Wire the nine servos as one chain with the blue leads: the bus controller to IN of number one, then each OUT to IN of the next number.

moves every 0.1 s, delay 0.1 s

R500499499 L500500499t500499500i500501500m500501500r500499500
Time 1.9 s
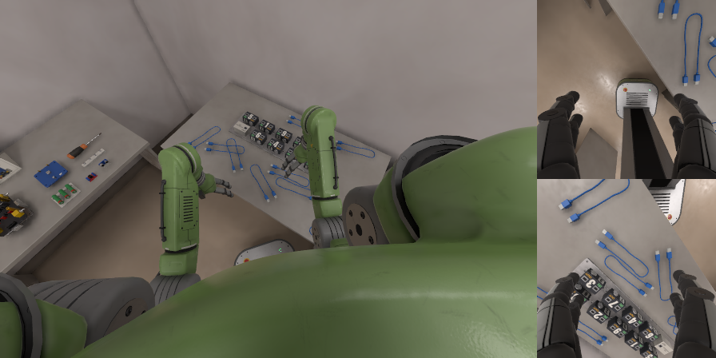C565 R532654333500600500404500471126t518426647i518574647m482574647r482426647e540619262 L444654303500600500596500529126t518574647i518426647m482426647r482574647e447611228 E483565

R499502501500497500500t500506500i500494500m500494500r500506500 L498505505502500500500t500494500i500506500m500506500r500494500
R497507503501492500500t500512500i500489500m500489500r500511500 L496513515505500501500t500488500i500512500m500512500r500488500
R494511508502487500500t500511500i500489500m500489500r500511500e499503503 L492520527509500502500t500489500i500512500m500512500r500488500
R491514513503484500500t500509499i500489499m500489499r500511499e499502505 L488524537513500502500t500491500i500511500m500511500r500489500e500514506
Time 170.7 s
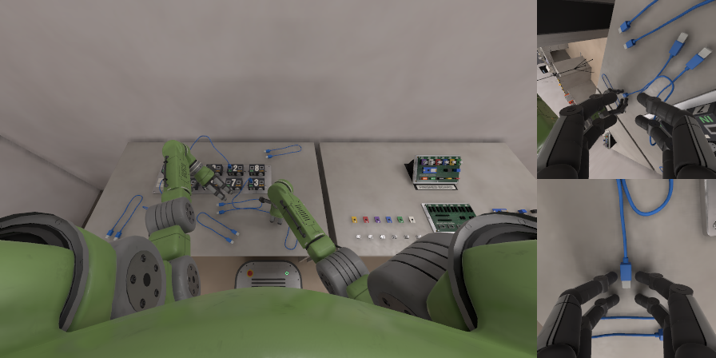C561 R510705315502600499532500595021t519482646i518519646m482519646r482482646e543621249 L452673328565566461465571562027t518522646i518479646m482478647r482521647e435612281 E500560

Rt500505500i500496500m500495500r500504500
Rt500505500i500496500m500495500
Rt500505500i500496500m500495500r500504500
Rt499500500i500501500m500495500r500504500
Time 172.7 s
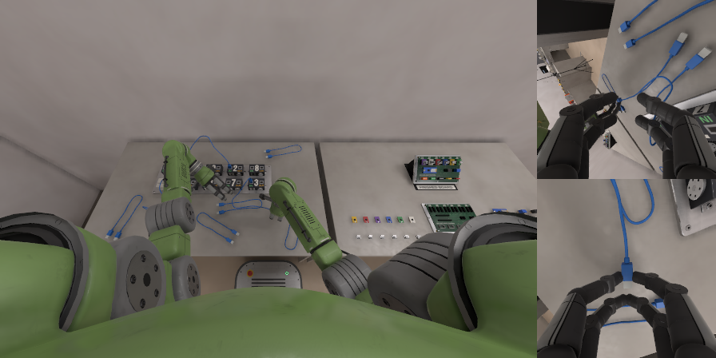C561 R509694314498600506539495592008t519490645i518514645m482504646r482495645e545618244 L452673328565565461465571562027t518522646i518479646m482478647r482521647e435612281 E500560

R477459495514517513500e517494472
R468465495514517515500
R460475494513517516500
R455492495512517517500
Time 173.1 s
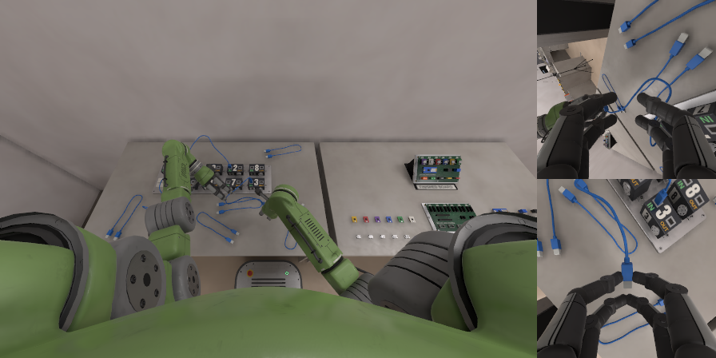C561 R497678314483594529562488578008t519490645i518514645m482504646r482495645e552615234 L452672328565566461465571562027t518522646i518479646m482478647r482521647e435612282 E500560

R453509495512515518500 L501500499
R453519495511514518500 L504501499
R455523495510513518500e502510504 L509503499e503500500
R459523496509511518500e499505505 L521507499e508502499
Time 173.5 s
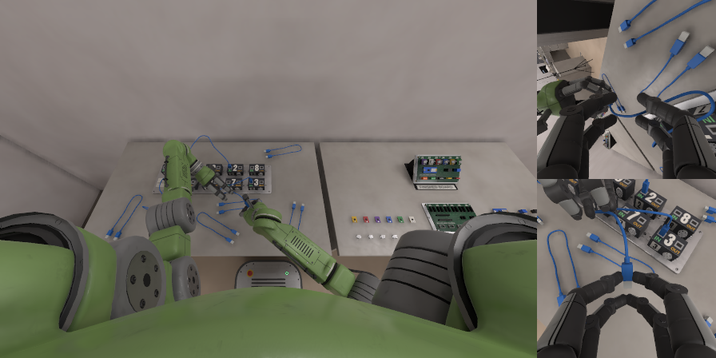C561 R477682313470582549580494559008t519490645i518514645m482504646r482495645e556619233 L453673328565566461465571562027t518522646i518479646m482478647r482521647e435612281 E500560

R466520496508509515500e497502505 L530510499e511506497
R480512497504505509500 L527509498
L518505499
L509502499
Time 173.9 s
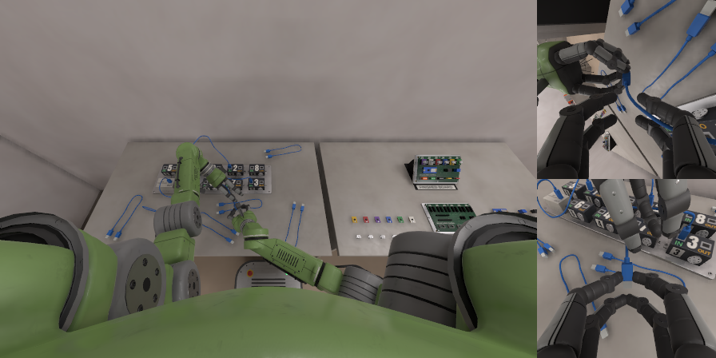C561 R464688312462571559586504550008t519490645i518514645m482504646r482495645e552621238 L464677328565566461465571562027t518522646i518479646m482478647r482521647e439614280 E500560

L504500499
R500500499501500501500
hold
R500500499500500500500
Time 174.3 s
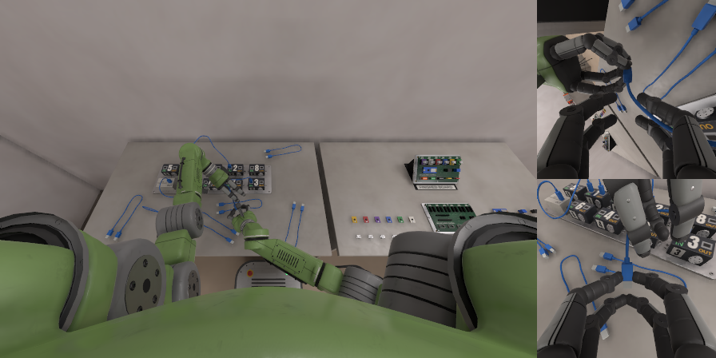C561 R464689312461570560586504550008t519490645i518514645m482504646r482495645e552622238 L465677328565566461465571562027t518522646i518479646m482478647r482521647e440615280 E500560

hold
hold
hold
L500504494499500501500
L499508490499500503500
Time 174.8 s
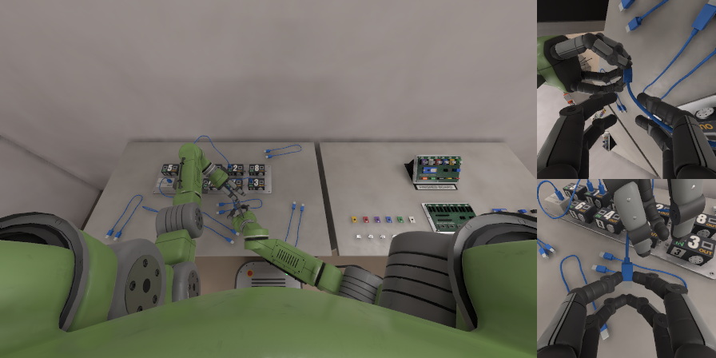C561 R464689312462571560586504550008t519490645i518514645m482504646r482495645e552622238 L465677328565566461465571562027t518522646i518479646m482478647r482521647e440615280 E500560

L499510487
L498508487500500501500
L498507489
L498505492
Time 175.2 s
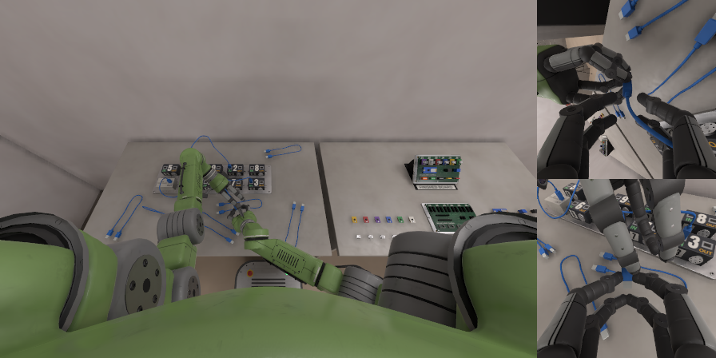C561 R464689312462571560586504550008t519490645i518514645m482504646r482495645e552622238 L465681324563567461464570561027t518522646i518479646m482478647r482521647e441617276 E500560

hold
L500500498
Lt500498500i500502500m500503500r500497500
Lt500495500i500505500m500506500r500495500
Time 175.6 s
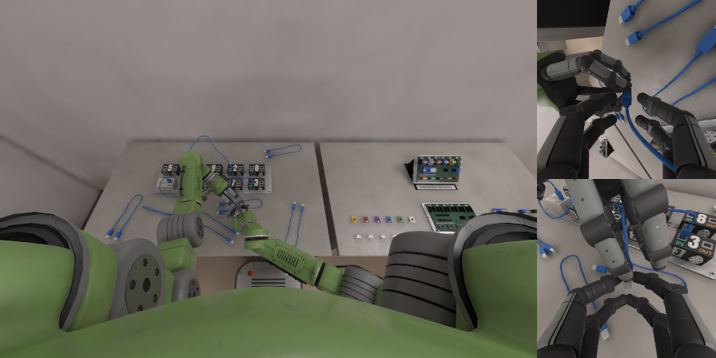C561 R464689312462571560586504550008t519490645i518514645m482504646r482495645e552622238 L464683322563567461463570561027t518522646i518479646m482478647r482521647e441618274 E500560

hold
Lt500495500i500505500m500506500r500495500
Lt500495500i500505500m500506500r500495500
Lt500495500i500505500m500506500r500495500
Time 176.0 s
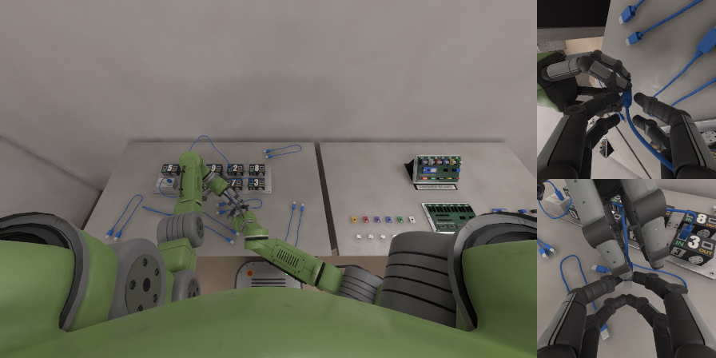C561 R464689312462571560586504550008t519490645i518514645m482504646r482495645e552622238 L464683321563567461463570561017t518517646i518484646m482484647r482517647e441618274 E500560

Lt500495500i500505500m500506500r500495500
Lt500501500i500502500m500506500r500495500
Lt500501500i500500499m500506500r500495500
Lm500505500r500495500
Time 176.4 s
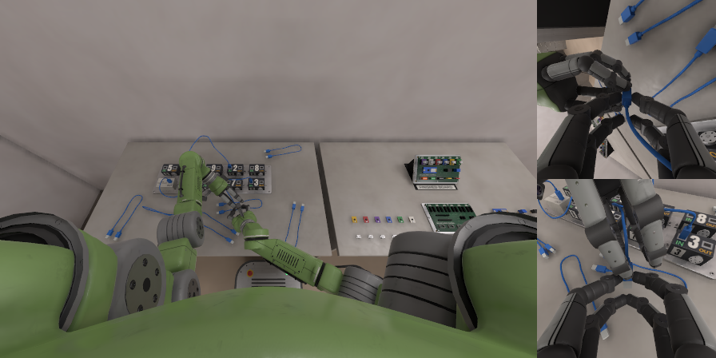C561 R464689312462571560586504550008t519490645i518514645m482504646r482495645e552622238 L464683322563567461463570561011t518513647i518487647m482491647r482511647e441618274 E500560

Lr500495500
Lt500487495i500518493m500517491r500484492
Lt500476487i500534481m500532478r500469479
Lt500468480i500543470m500541465r500460467
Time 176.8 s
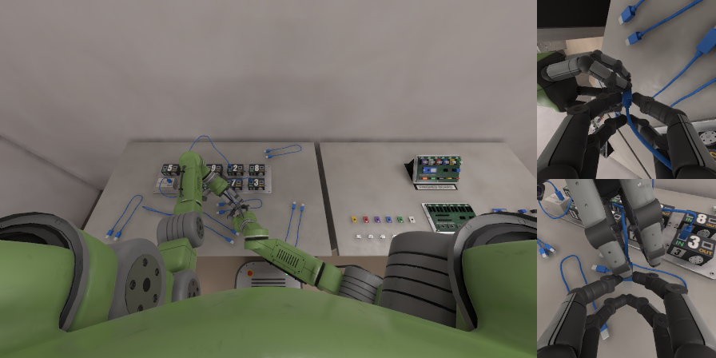C561 R464689312462571560586504550008t519490645i518514645m482504646r482495645e552622238 L464683321563567461463570561008t518512646i518488646m482495647r482506646e441618274 E500560

Lt500470481i500541471m500540467r500461469
Lm500540468
Lt500471482r500462470
Li500541471
hold
Rt500522488i500468482m500468478r500531479
Rt500508497i500488496m500488495r500512495
Rt500499500i500500501m500501500r500499500
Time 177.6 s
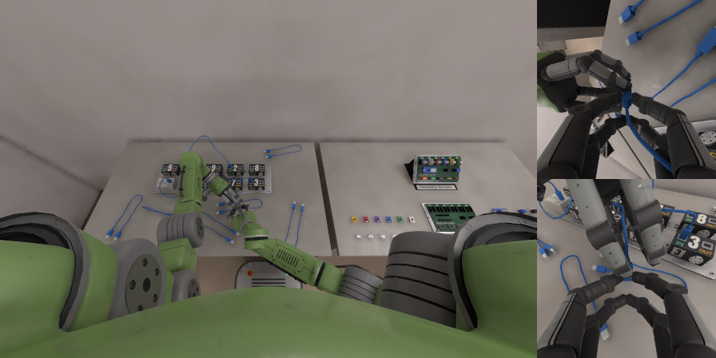C561 R464689312462570560586504550008t519490645i518514645m482504646r482495645e552622238 L464683321563567461463570561006t518511646i518489645m482496646r482505645e441618274 E500560

Rt500499500i500501500
Rt500499499i500501499m500501499r500499499
Rt500499499i500502499m500501499r500499499
Rt500495500i500505500m500506500r500494500
Rt500493501i500507501m500511501r500491501
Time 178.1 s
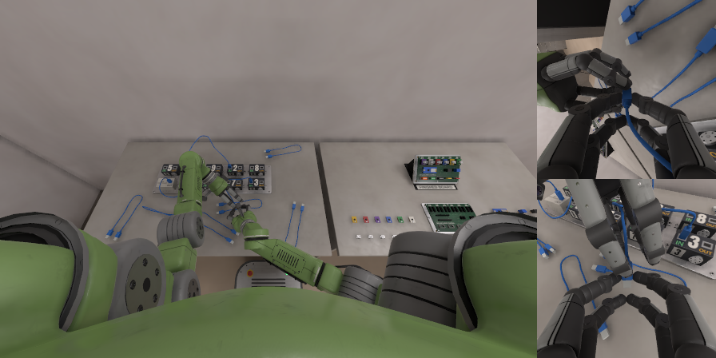C561 R464689312462571560586504550014t519486645i518517645m482507646r482492645e552622238 L464683321563567461463570561006t518511646i518489645m482496646r482505645e441618274 E500560

Rt500495501i500505501m500510501r500491501
Rt500499501i500501501
R501497498t499498500i500501500m500506500r500494500
R505490492i500499500
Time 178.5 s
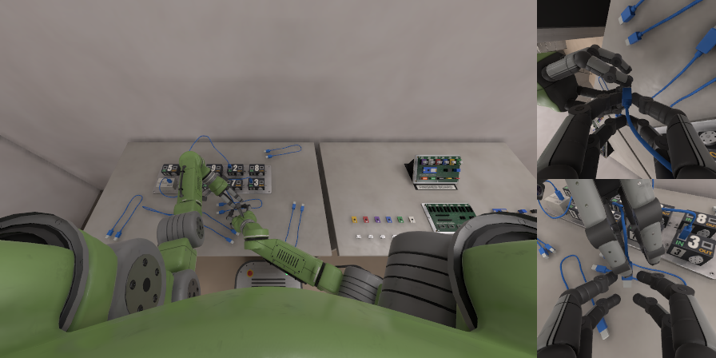C561 R464689312462571560586504550025t519481647i518522647m482517647r482483646e552622238 L464683321563567461463570561006t518511646i518489645m482496646r482505645e441618274 E500560

R509483485500500499500 L501499500
R510481484496502495500t500499500m500502500 L501498508504502500500
R511482488492504491500 L501497520509505501500
R515484499489505487500 L501494537516508503500
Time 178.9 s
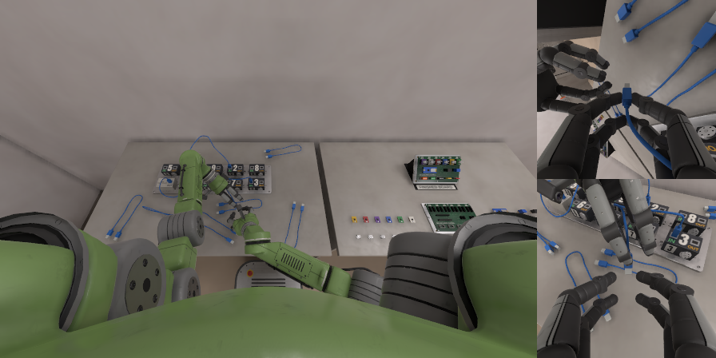C561 R468682307466574558587502549026t518479646i518521646m482521647r482479646e556619236 L464683324562568462465568564006t518511646i518489645m482496646r482505645e441618275 E500560

R519487511488506484500 L501493549522511504500
R518492518488506485500 L501492555524513504500
R514496518490505488500 L501492556525514505500
R508498511494503492500 L502492556525514506500
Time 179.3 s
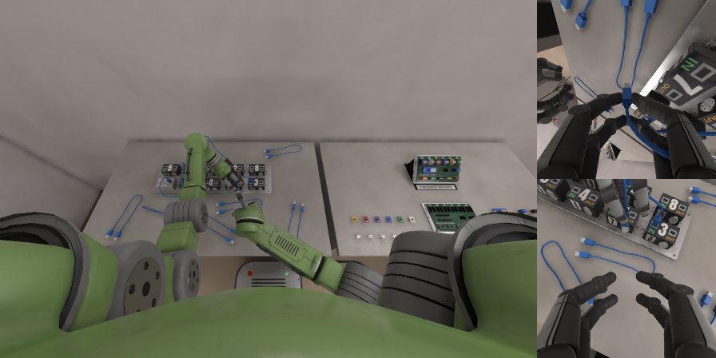C561 R475678310485587547590493543026t518479646i518521646m482521647r482479646e549614239 L464681343554579472474547584006t518511646i518489645m482496646r482505645e442619285 E500560

R504498503 L502493555524515507500
L502497555524516509500
L502502551522515509500
Re500508500 L501509533515509506500e504494512
